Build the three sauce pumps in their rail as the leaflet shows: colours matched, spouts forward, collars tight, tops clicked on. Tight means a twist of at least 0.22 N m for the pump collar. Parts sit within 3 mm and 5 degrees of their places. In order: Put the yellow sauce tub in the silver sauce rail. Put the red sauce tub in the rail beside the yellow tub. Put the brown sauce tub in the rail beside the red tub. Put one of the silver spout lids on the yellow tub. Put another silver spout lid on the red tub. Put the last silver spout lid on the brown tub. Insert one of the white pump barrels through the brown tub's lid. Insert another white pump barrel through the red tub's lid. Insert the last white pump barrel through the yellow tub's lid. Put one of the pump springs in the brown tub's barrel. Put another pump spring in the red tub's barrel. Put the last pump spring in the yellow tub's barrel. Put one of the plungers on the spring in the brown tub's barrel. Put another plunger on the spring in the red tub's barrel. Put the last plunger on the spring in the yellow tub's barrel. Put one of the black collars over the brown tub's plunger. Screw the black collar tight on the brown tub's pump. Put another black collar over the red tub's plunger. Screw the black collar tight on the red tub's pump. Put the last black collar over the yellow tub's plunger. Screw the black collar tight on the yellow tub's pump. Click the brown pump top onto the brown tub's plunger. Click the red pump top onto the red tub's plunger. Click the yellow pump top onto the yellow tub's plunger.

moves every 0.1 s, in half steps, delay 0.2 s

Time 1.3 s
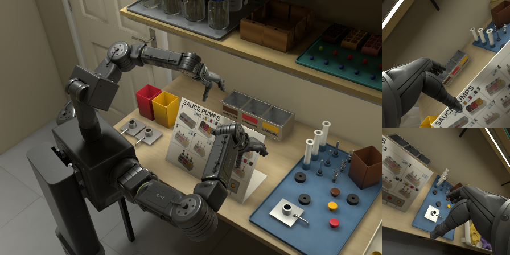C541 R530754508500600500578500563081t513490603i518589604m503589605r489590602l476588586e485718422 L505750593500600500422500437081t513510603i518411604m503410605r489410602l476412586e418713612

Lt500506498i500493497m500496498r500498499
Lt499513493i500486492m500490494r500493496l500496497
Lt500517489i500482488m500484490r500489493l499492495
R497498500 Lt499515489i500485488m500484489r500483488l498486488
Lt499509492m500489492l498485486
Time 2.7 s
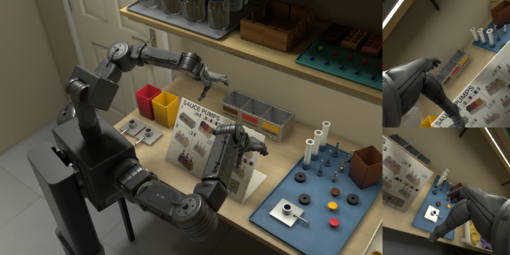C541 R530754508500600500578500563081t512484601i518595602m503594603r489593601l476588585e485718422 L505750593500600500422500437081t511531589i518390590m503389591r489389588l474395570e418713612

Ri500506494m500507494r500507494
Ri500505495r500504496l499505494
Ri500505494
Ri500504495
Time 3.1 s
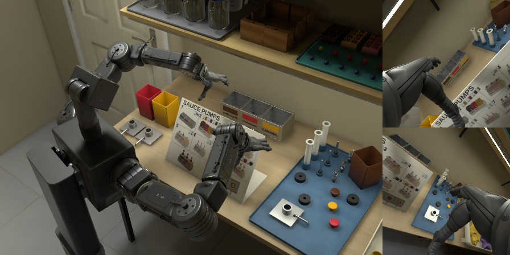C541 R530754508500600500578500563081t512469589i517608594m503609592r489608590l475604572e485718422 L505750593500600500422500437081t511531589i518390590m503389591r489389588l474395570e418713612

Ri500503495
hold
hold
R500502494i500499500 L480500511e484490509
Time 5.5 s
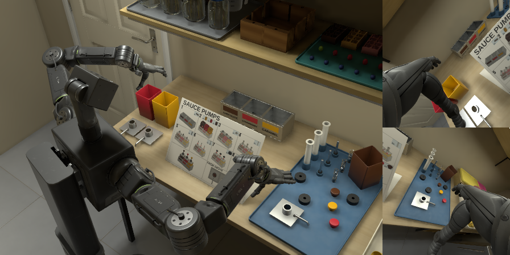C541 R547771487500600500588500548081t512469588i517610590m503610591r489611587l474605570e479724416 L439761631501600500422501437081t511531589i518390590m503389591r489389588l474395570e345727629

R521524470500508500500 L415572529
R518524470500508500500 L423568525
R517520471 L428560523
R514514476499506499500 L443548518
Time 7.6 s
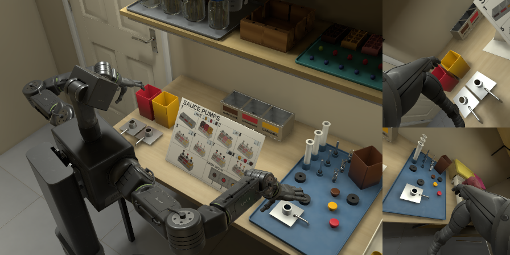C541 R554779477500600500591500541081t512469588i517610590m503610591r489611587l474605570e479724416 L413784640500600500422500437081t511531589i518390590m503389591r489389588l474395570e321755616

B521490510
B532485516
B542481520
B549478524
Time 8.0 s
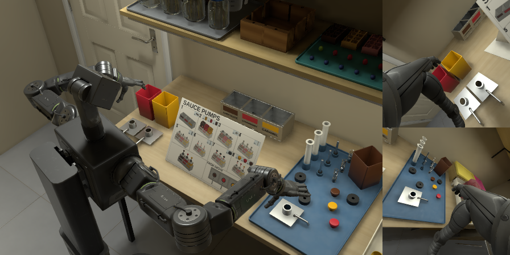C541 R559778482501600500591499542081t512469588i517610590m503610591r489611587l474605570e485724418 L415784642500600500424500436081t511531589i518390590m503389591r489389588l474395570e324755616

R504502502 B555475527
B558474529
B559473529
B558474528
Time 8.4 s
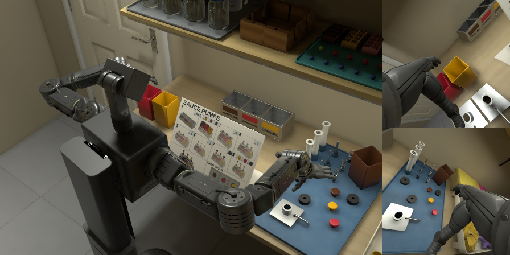C541 R585779501500600500587500549081t512469588i517610590m503610591r489611587l474605570e512724431 L430784650500600500429500430081t511531589i518390590m503389591r489389588l474395570e338755617

B555475526
B549478524
B541481520
R491494496502500499500 B532486515
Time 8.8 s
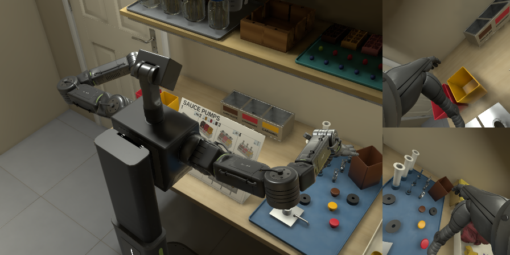C541 R611779524500600499583500556081t512469588i517610590m503610591r489611587l474605570e545724448 L444784660500600500434500424081t511531589i518390590m503389591r489389588l474395570e356755619

R491494496 B521490510
B509495505
L494498497
hold
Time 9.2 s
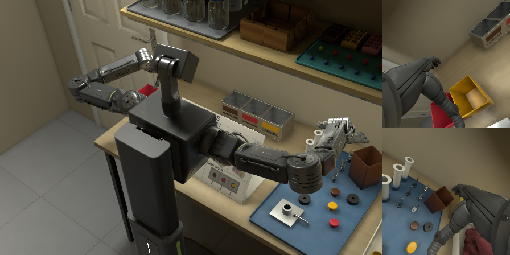C541 R623779537500600500580500559081t512469588i517610590m503610591r489611587l474605570e562723459 L451784665500600500438500422081t511531589i518390590m503389591r489389588l474395570e365755621

hold
hold
hold
hold
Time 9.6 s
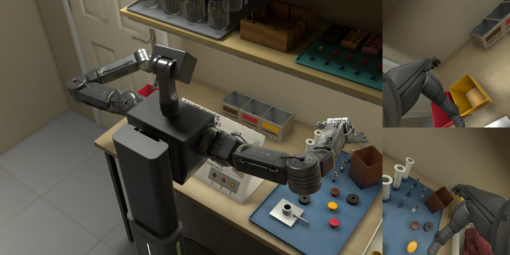C541 R622778536500600500580500559081t512469588i517610590m503610591r489611587l474605570e563723460 L450784664500600500438500422081t511531589i518390590m503389591r489389588l474395570e366755621

hold
hold
L496510498
L498526497
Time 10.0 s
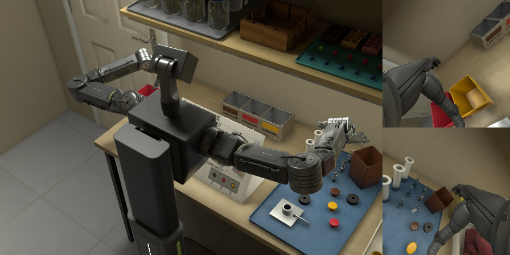C541 R623779536500600500580500559081t512469588i517610590m503610591r489611587l474605570e563723460 L450784665500600500438500422081t511531589i518390590m503389591r489389588l474395570e366755621

R500500500 L497544495
L495556491
L490564492e491502484
L490566494e489496485
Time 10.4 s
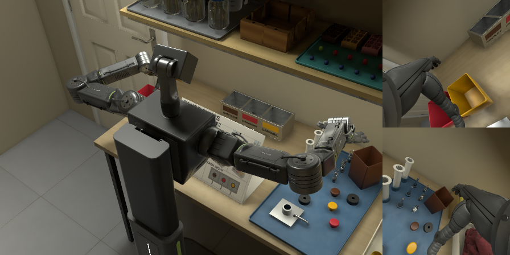C541 R623779536500600500580500559081t512469588i517610590m503610591r489611587l474605570e563723460 L450789665500600500438500422081t511531589i518390590m503389591r489389588l474395570e365755621

L493566495e492490491
L495566496e496486498
L497562495500498500500e499484503
L498556497
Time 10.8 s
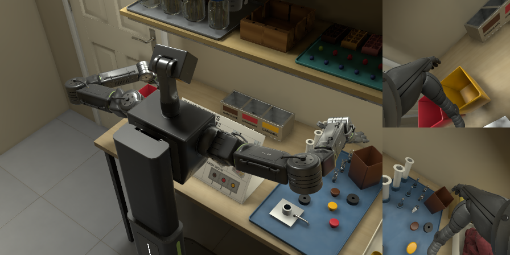C541 R623779536500600500580500559081t512469588i517610590m503610591r489611587l474605570e563723460 L449800664500600500438500422081t511531589i518390590m503389591r489389588l474395570e364755618

L498542497
L498532497
L498518497
hold
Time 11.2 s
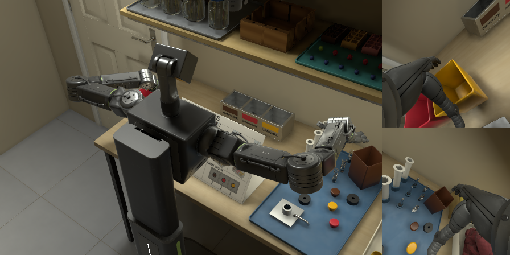C541 R623779536500600500580500559081t512469588i517610590m503610591r489611587l474605570e563723460 L449809663500600500438500421081t511531589i518390590m503389591r489389588l474395570e364753619

L499502498
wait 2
Lt502495504i500505504m500505504r500505504l502504505
hold
Li500505504m500505504r500505504l502504505
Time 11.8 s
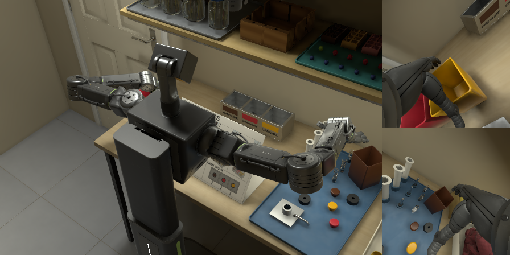C541 R623779536500600500580500559081t512469588i517610590m503610591r489611587l474605570e563723460 L449811663500600500438500421081t511531589i518390590m503389591r489389588l474395570e364753620

Li500505504m500505504r500504504l501505505
Lt500499501i500505504m500505504r500504504l501505504
Lt500498502i500505504m500505504r500505504l500505504
Lt500497502i500505503m500506503r500506504l500504504
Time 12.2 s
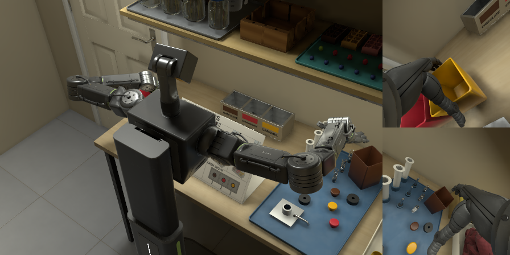C541 R623779536500600500580500559081t512469588i517610590m503610591r489611587l474605570e563723460 L449811663500600500438500421081t513527593i518396595m503395596r489395592l476400576e365753620

Lt500496503i500506504m500506504r500507504l500505504
Lt500496502i500506503m500505503r500506504l500505504
Lt500496503i500501500m500505503r500506503l500504503
Lt500496503i500498499m500506503r500506503l500504503
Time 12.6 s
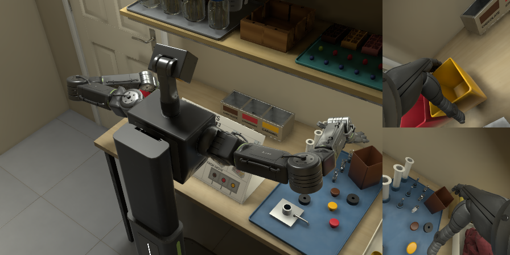C541 R623779536500600500580500559081t512469588i517610590m503610591r489611587l474605570e563723460 L449811663500600500438500421081t513523596i518402599m503402601r489402598l476406581e365753620

Lt500496502r500506502l500504503
Lt500499500m500505501l500501500
Lt500502499m500505501r500504501
Lr500502501
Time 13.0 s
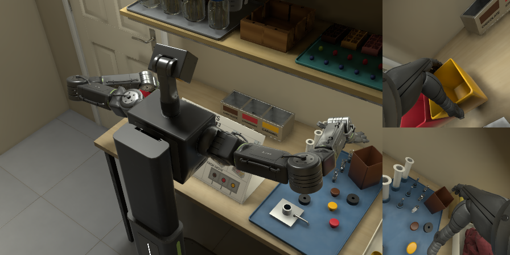C541 R623779536500600500580500559081t512469588i517610590m503610591r489611587l474605570e563723460 L449811663500600500438500421081t513519599i518402599m503409605r489409601l476410585e364753620

Lt500494503i500504502m500501501l500501501
Lt500485505i500508503m500502500r500502500l500501501
Lt500477506i500511504m500505501r500502500
L497498499t499479505i500510503m500508501r500504501
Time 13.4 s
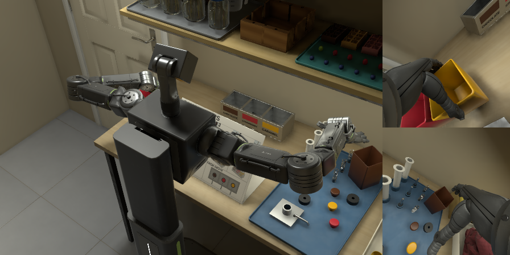C541 R623779536500600500580500559081t512469588i517610590m503610591r489611587l474605570e563723460 L449811663500600500438500421081t513520599i518403600m503412605r489412602l477412586e364753620

L497482499t498483504m500510501r501507502
L498462501t498485503l500503502
L500434504t497484503
L507416508t496484503l500502501
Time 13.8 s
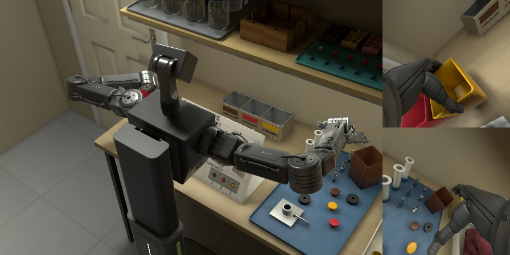C541 R623779536500600500580500559081t512469588i517610590m503610591r489611587l474605570e563723460 L449810663500600500438499421081t514513602i518408602m503411605r489411602l476411585e364753619

L525416518
L548428530
L567442544t494485503m501510501l501503502
L577452552
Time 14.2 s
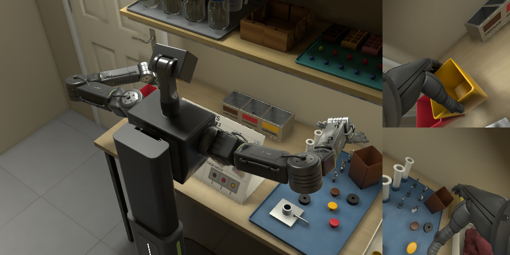C541 R623779536500600500580500559081t512469588i517610590m503610591r489611587l474605570e563723460 L450798665500600500438500421081t515513602i517408602m503411605r489411602l476412586e365752620

L580458557t493485503
L580460557
L582460556
L582460556l500502501
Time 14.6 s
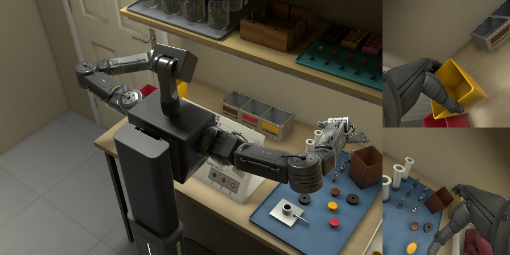C541 R623779537500600500580500559081t512469588i517610590m503610591r489611587l474605570e563723460 L462790673499600499438499421081t514513602i517408602m503411605r489411602l476412586e375744633

L577464552
L567468547t494485503
L552474537
L538482526
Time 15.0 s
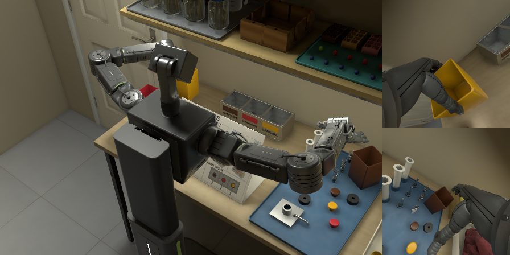C541 R623779536500600500580500559081t512469588i517610590m503610591r489611587l474605570e563723460 L476783683499600499438499421081t513514602i517408602m503411605r489411602l476412586e389737643

L522488515
L509494507
hold
L497498499502500499500
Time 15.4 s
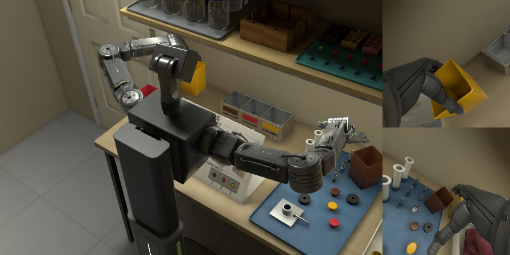C541 R623779536500600500580500559081t512469588i517610590m503610591r489611587l474605570e563723460 L484780688500600499438499421081t513514601i517408602m503411605r489411602l476412586e397734647

Lt494485502i501507502r501507502l500503502
hold
hold
Le501516502
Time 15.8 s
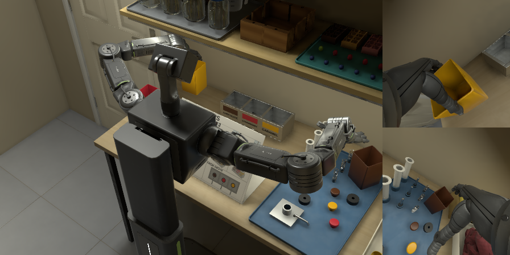C541 R623779536500600500580500559081t512469588i517610590m503610591r489611587l474605570e563723460 L484780689500600500438500421081t513514602i518408602m503411605r489411602l476412586e397734647

Lt493488501i501509503m501512501r501509502l500503501e499528503
Le500536504
hold
Lr501510502l500504502
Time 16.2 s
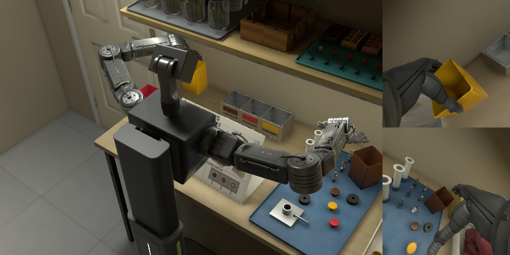C541 R623779536500600500580500559081t512469588i517610590m503610591r489611587l474605570e563723460 L484780689500600500438500421081t513512602i518407601m504410605r490410602l476412586e397736647

hold
Lt495490501l500501500
hold
hold
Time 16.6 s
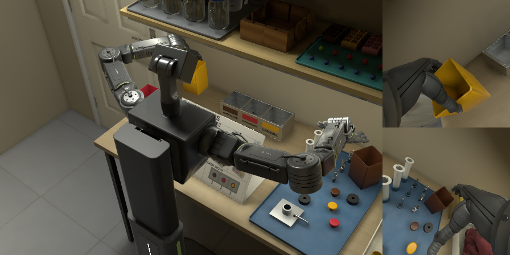C541 R623779536500600500580500559081t512469588i517610590m503610591r489611587l474605570e563723460 L484780689500600500438500421081t512511602i518407601m504410605r490410602l477415587e397739647

L515500494i500510504m499512501l499499499
L537500488
L565502480500502500500
L587502475t497489502
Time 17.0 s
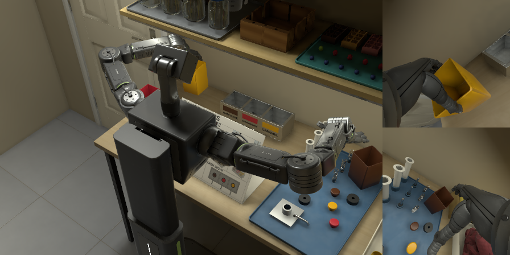C541 R623779536500600500580500559081t512469588i517610590m503610591r489611587l474605570e563723460 L485780688500600500438500421081t512512602i518408601m504410605r490410602l477415587e398739647

L602502468500504500500
L607502465
L608502462498502501500
L609502464501502502500
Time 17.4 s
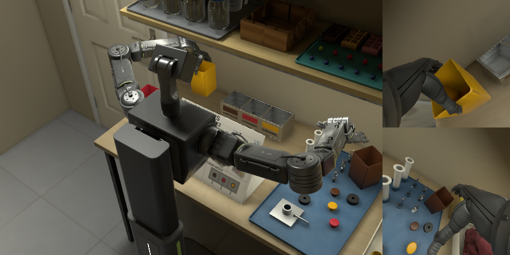C541 R623779536500600500580500559081t512469588i517610590m503610591r489611587l474605570e563723460 L498781685500600500438500422081t512513601i518408602m504411606r490411602l477415587e409738651

L606502463501502502500
L601502459t498489503r500509502l499498499
L595502452500502500500
L592500444e591492489
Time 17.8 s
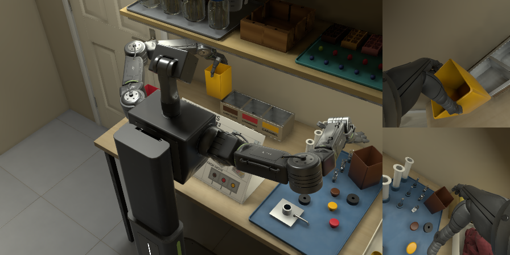C541 R623779536500600500580500559081t512469588i517610590m503610591r489611587l474605570e563723460 L517781679498600500437499423081t512513601i518408602m504411606r490411602l477415587e426737654

L590498436t499487503i501508502m500509500r500508502l499500500
L590496431
L589496430e593484473
L586496429e592476467
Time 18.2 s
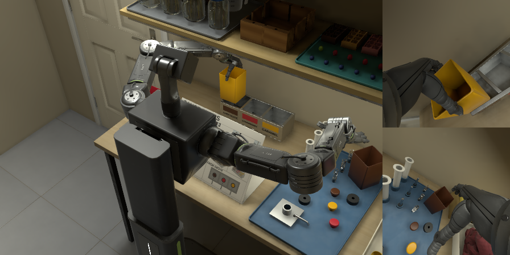C541 R623779536500600500580500559081t512469588i517610590m503610591r489611587l474605570e563723460 L533782671498600499436498423081t513514601i518409602m503412606r490412603l476413587e442737652

L586496429e591478461
L583496428e590490456
L586496429e592498451
L586498429t496488502m500510501l501500500e590504445
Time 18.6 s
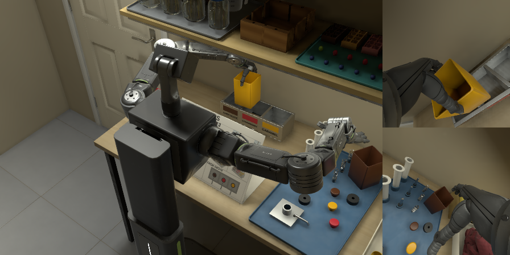C541 R623779536500600500580500559081t512469588i517610590m503610591r489611587l474605570e563723460 L548782659497600499436498423081t514513602i518409602m504411605r489412603l476414587e458733647

L586498429e590508440
L584498430e588510432
L578498436e581516432
L571500442e573520432
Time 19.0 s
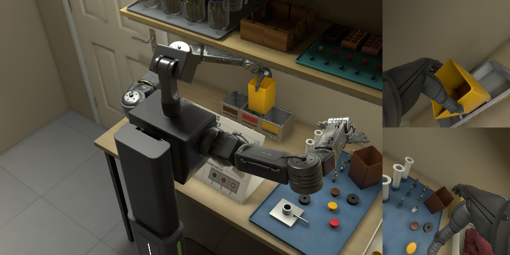C541 R623779536500600500580500559081t512469588i517610590m503610591r489611587l474605570e563723460 L564782647497600499436498423081t514513602i518409602m504411605r489411603l476414587e473733638

L554500454t495489502
L538500466
L520498479
hold
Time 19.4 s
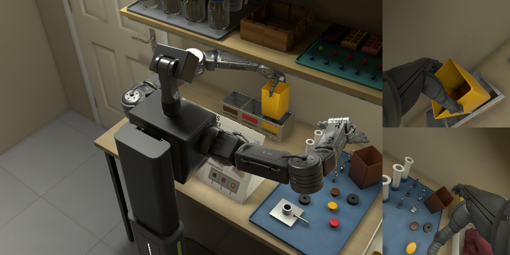C541 R623779536500600500580500559081t512469588i517610590m503610591r489611587l474605570e563723460 L577782637497600499436498423081t514512602i518409602m504411605r489411603l476413587e486736627

hold
hold
hold
hold
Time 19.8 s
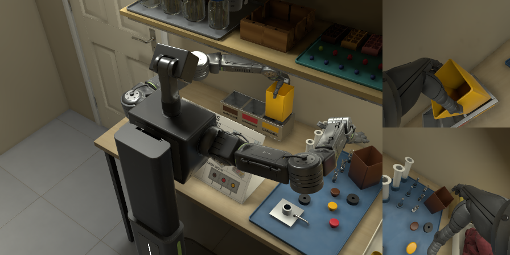C541 R623779536500600500580500559081t512469588i517610590m503610591r489611587l474605570e563723460 L580782634498600500436498423081t513512601i518409602m504411605r489411603l476413587e489737624

L496498500
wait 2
L495500499503500501500
L494500497505500501500
L493502495508500502500
L494502494
L494508497505500501500
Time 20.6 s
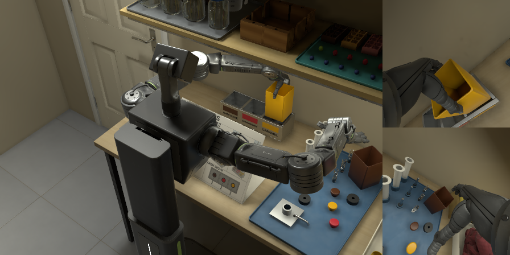C541 R623779536500600500580500559081t512469588i517610590m503610591r489611587l474605570e563723460 L579782634498600501436499423081t513512602i518409602m504411605r489411603l476413587e489737624

L495514499
L496526500i501509503r501509502l500499500
L496534500
L497540499
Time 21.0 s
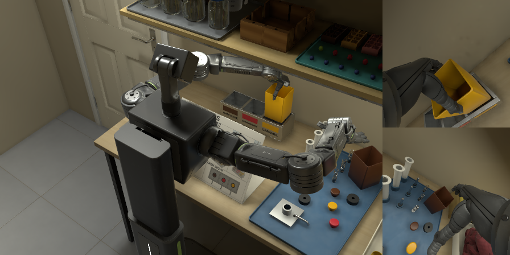C541 R623779536500600500580500559081t512469588i517610590m503610591r489611587l474605570e563723460 L579784634497600504436501423081t513512601i518409602m504411605r489411603l476413587e489737624

L497542499
L496542498e503538498
L495542499
L495542499
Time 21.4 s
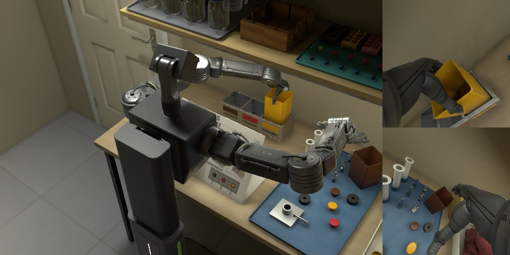C541 R623779536500600500580500559081t512469588i517610590m503610591r489611587l474605570e563723460 L579791634496600504436501423081t513513601i518409602m504411606r490411603l477413587e489741624

L496542500
L496538500
L495534499
L495526499e502528496
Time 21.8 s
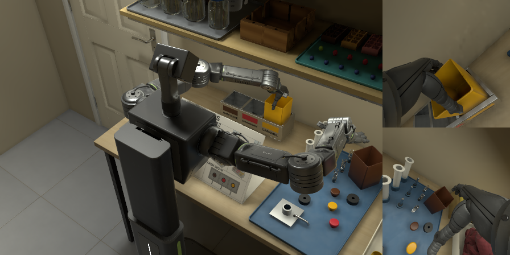C541 R623779536500600500580500559081t512469588i517610590m503610591r489611587l474605570e563723460 L579798634496600504436501423081t513513601i518409602m504411606r490411603l477413586e489746624

L496520498e501528495
hold
hold
hold
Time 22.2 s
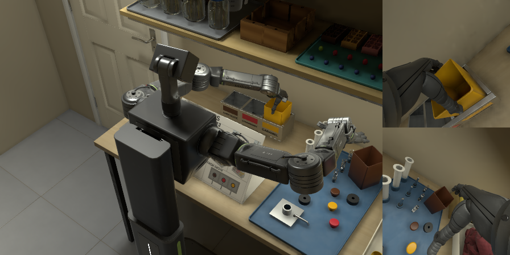C541 R623779536500600500580500559081t512469588i517610590m503610591r489611587l474605570e563723460 L579803634496600504436501423081t513513601i518409602m504411606r490412603l477413586e489751624

hold
hold
L496502500
L497506499
L497508499
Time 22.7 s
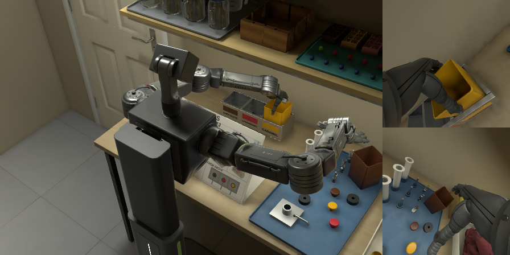C541 R623779536500600500580500559081t512469588i517610590m503610591r489611587l474605570e563723460 L579804634497600504436501423081t513513601i518409602m504411606r490412603l477413586e489752624

L496508498
L496508498
L497510499
L497510499
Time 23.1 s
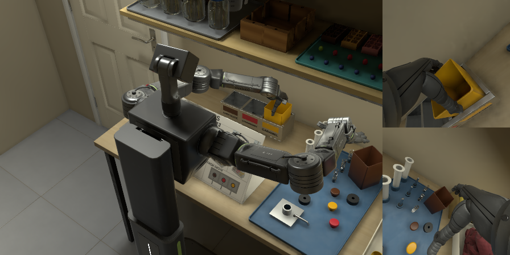C541 R623779536500600500580500559081t512469588i517610590m503610591r489611587l474605570e563723460 L579806634497600504436501423081t513513601i518409602m504411606r490412603l477413586e489752623

L497498499
hold
hold
hold
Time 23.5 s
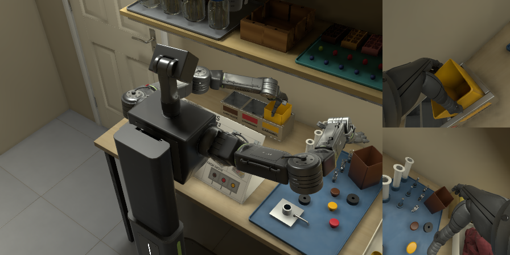C541 R623779536500600500580500559081t512469588i517610590m503610591r489611587l474605570e563723460 L579807634497600504436501423081t513513601i518409602m504411606r490411603l477413586e490753623

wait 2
Lt497489502i500508502r500508502
Lt499495501i500504501m500505500r500504501
Lt500501500i500499500m500499500r501500500
Li500499500r500499499
Lt499502499i500499499m500498499r500498499l500498499
Lt498502499i500499499m500498499r500498499
Lt500503498i500497498m500497498r500497498l500497498
